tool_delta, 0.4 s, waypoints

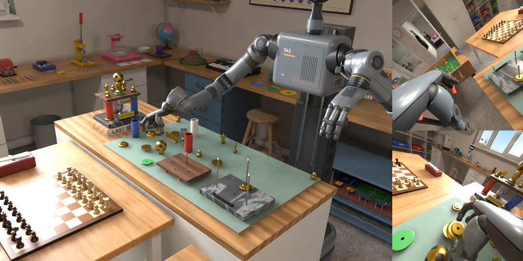R -189 706 1542, -10 97 -24, -89 2 46, 25, tips 17 18 108, 26 74 109, 6 45 65, -14 43 57. L 447 445 1047, 0 100 0, 73 0 68, 96, tips 17 13 122, 29 -106 123, 6 -107 125, -18 -107 121. Base. Camera 799, 1 40 91, 100 -2 0

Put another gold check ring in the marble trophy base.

R563371486511499463485t501507499i500493498m500500500r500500501 L500500500500500500500 B500500500
